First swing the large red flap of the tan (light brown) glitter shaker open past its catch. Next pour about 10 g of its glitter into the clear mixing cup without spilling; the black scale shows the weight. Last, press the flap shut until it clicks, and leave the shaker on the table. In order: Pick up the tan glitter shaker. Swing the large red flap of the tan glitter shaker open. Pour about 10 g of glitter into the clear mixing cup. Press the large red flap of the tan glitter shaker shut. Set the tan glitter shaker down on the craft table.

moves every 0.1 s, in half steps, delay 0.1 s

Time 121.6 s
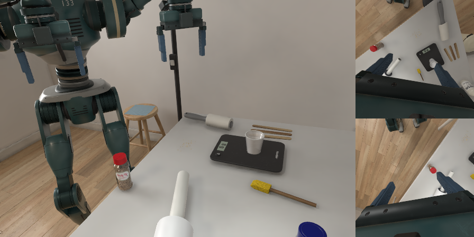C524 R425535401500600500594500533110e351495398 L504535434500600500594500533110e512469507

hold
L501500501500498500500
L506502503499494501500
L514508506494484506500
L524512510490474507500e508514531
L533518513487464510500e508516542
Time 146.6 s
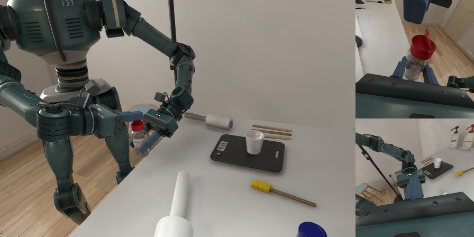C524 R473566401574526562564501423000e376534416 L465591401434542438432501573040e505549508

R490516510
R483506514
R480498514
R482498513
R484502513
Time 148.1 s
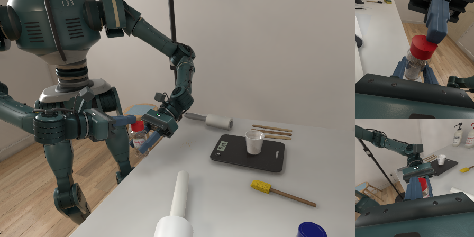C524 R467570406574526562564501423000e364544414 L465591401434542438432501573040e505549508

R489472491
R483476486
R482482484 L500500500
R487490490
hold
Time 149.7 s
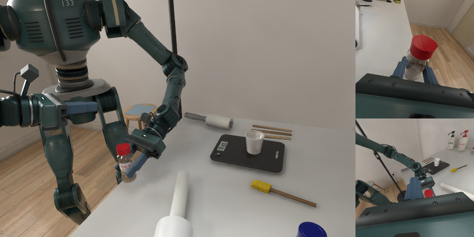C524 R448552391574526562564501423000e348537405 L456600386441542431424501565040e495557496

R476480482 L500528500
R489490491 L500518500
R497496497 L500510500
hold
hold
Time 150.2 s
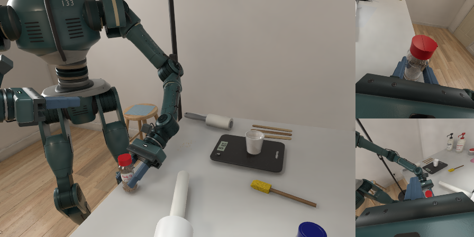C524 R441546385574526562564501423000e345534403 L456608385442542430423501564040e491561495

hold
L501500501500500500537
hold
hold
hold
hold
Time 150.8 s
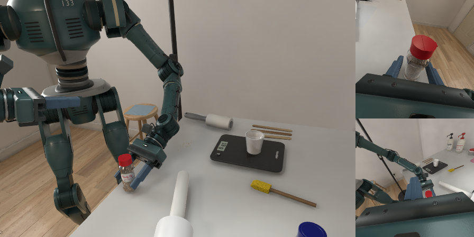C524 R441546385574526562564501423000e345534403 L456608385442542430423501564063e491561495

hold
hold
hold
L503498503
L506494508
L514490517500500500506
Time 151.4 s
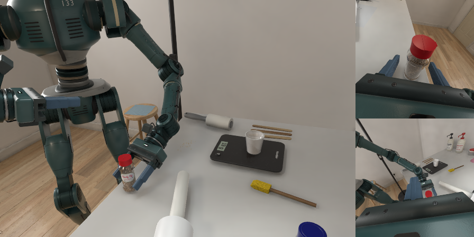C524 R441546385574526562564501423000e345534403 L457608386442542430423501564077e492561495

L521484524
L527478530500500500505e530480530
L531470534
L532462533500502500506
L531450531
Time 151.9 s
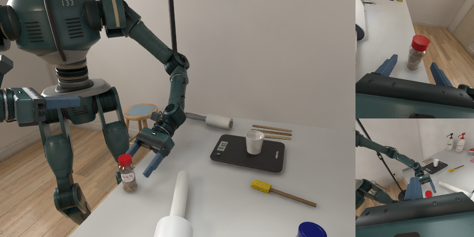C524 R441546385574526562564501423000e345534403 L463602394442543430423501564091e498556503

L525442526499500501504
L520440523
L514448517
L508462511
L503480506
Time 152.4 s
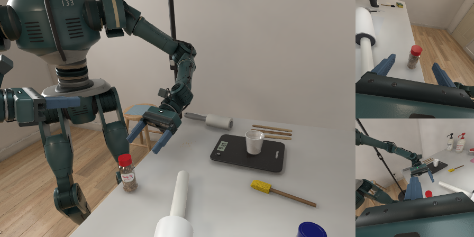C524 R441546385574526562564501423000e345534403 L469587400442542430423501564097e506547511

L501492501
L500498500500500500505
hold
hold
L500500500500500500497
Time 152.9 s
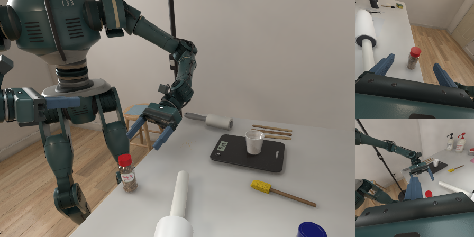C524 R441546385574526562564501423000e345534403 L469585400442542430423501564102e508546512

hold
hold
hold
hold
hold
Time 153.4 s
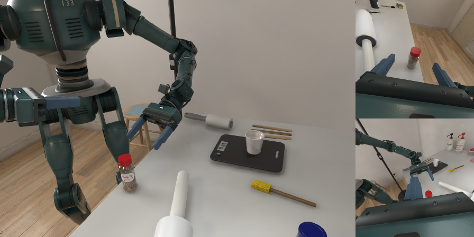C524 R441546385574526562564501423000e345534403 L469585400442542430423501564099e508546512

hold
hold
hold
hold
hold
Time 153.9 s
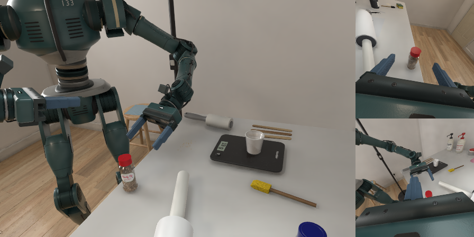C524 R441546385574526562564501423000e345534403 L469585400442542430423501564099e508546512

done
